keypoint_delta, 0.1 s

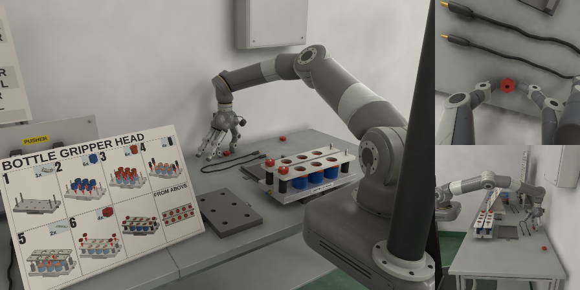R 17 500 1246, 0 100 0, -72 0 -70, 43, tips 0 -34 176, 30 125 156, 0 32 178, -30 125 157. Base. Camera 524, -1 36 93, 100 4 0

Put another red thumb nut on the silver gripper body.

R500501500495500495505500504t500505500i500501500m500495500r500500501 B500500500
